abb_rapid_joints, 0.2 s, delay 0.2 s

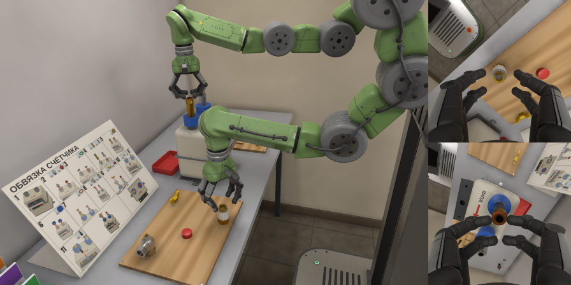R joints -18 33 48 29 124 142 117, 620 -28 1014, 0 0 -100, 91 42 0, 22, tips 18 -19 131, 18 19 130, -18 12 127, -18 -11 127. L joints 3 -22 46 75 137 123 4, 426 217 793, -1 0 -100, 64 77 -1, 47, tips 18 32 147, 18 -32 147, -18 -32 146, -18 31 147. Torso joints 741. Base. Camera 147 891 1370, 35 -81 -46, -93 -36 -7
T_ROB_R: MoveAbsJ [-17.5,33.0,48.2,28.9,124.5,141.8,117.1], vmax, fine, tool0;
T_ROB_R: g_MoveTo 22.0;
T_ROB_R: Set_thumb [18.4,-19.1,130.6];
T_ROB_R: Set_index [18.4,18.9,130.3];
T_ROB_R: Set_middle [-18.4,11.7,127.4];
T_ROB_R: Set_ring [-18.4,-11.0,127.0];
T_ROB_L: MoveAbsJ [3.2,-22.2,46.4,74.9,137.3,123.3,4.1], vmax, fine, tool0;
T_ROB_L: g_MoveTo 47.4;
T_ROB_L: Set_thumb [18.5,31.8,146.7];
T_ROB_L: Set_index [18.4,-31.6,146.9];
T_ROB_L: Set_middle [-18.4,-31.9,146.3];
T_ROB_L: Set_ring [-18.4,31.4,146.5];
Set_torso [741.4];
Set_base [0.0,0.0,0.0];

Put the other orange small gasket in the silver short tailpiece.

T_ROB_R: MoveAbsJ [-17.5,33.1,48.1,28.9,124.5,141.8,117.1], vmax, fine, tool0;
T_ROB_R: g_MoveTo 30.8;
T_ROB_R: Set_thumb [18.4,-23.0,130.5];
T_ROB_R: Set_index [18.4,23.9,130.2];
T_ROB_R: Set_middle [-18.4,22.9,130.3];
T_ROB_R: Set_ring [-18.4,-21.9,130.2];
T_ROB_L: g_MoveTo 47.8;
T_ROB_L: Set_index [18.4,-31.6,147.0];
T_ROB_L: Set_middle [-18.4,-32.7,146.5];
T_ROB_L: Set_ring [-18.4,31.7,146.6];
Set_base [-0.1,-0.1,0.0];
